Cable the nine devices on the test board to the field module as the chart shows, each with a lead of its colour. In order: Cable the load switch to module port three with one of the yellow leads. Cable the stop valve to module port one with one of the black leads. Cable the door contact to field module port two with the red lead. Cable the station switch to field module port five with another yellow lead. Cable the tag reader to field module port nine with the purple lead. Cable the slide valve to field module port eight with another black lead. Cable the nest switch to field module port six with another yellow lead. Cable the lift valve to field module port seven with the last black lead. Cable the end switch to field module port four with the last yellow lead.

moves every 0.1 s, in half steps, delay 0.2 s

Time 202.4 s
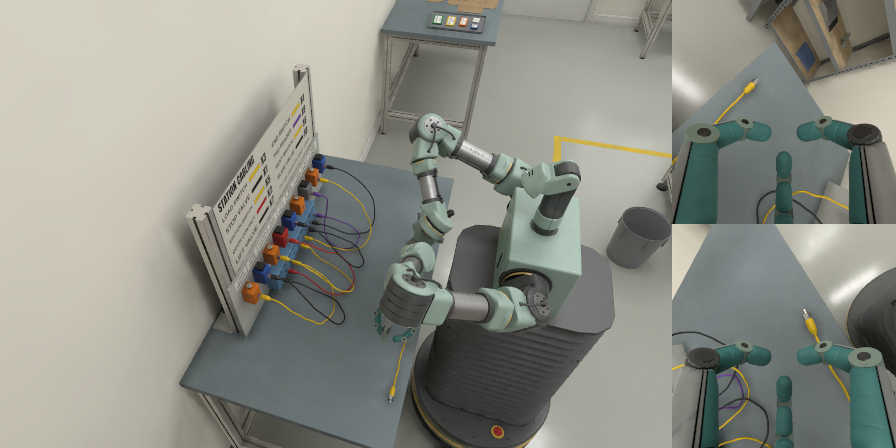C549 R562802499498584555508555417032t500476632i521512633m479512633e561714525 L525788393468572439468431436031t500524633i521488633m480488633e530706374

R519526490506514500500 L512560460501476498500
L507534479
R506502500500504500500
hold
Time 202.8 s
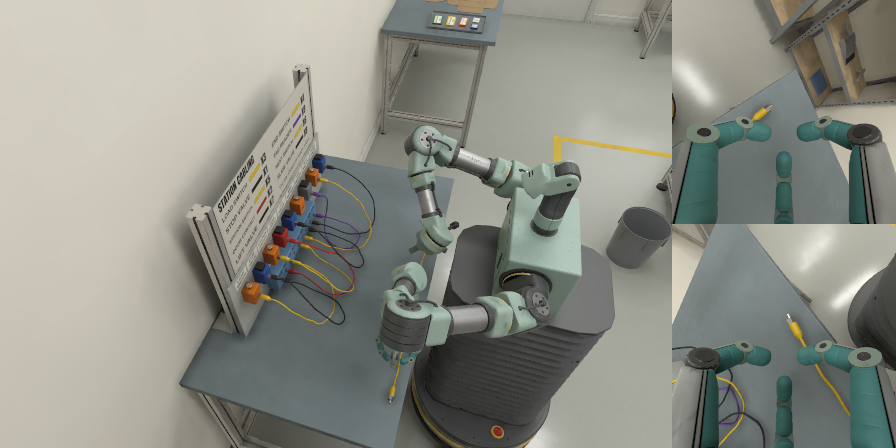C549 R566807496504580559498560420032t500476632i521512633m479512633e557718516 L529800380484573434482432429031t500524633i521488633m480488633e529715364

hold
hold
hold
L501498503
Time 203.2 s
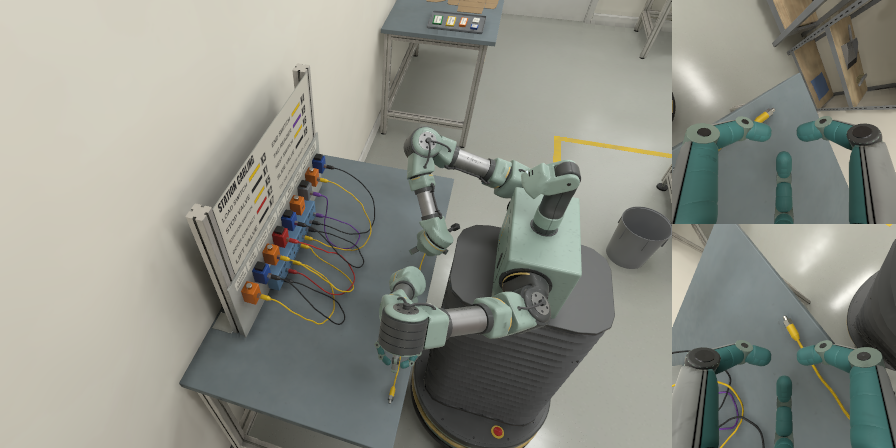C549 R567807496505580559497559420032t500476632i521512633m479512633e557718516 L529801380485573434482432429031t500524633i521488633m480488633e528716364

R503500503 L501498504
hold
L501496504
R501498503
